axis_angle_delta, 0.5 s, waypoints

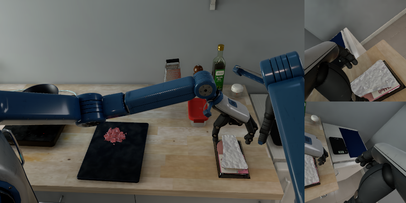R 832 -294 348, 0 0 -100, 100 0 0, 136, tips 21 -15 175, 30 148 177, 6 149 178, -18 150 173, -40 147 146. L 901 -111 124, 2 1 -100, -71 71 -1, 104, tips 21 -4 177, 34 -129 178, 9 -129 178, -14 -57 89, -30 -56 80. Camera 150 -540 916, 51 63 -59, 76 -65 -4

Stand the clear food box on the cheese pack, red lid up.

right position: 0.0 0.0 0.0; rotation: -0.91 -0.40 -0.10 0.1; thumb: 0.0 0.0 0.0
left position: 7.2 17.8 1.9; rotation: 0.78 -0.62 -0.07 3.6; gripper: 12.6; thumb: 0.0 1.0 0.0; index: 0.0 -1.1 0.0; middle: 0.0 -1.1 0.0; ring: 0.0 0.0 0.4; little: 0.0 0.0 0.4
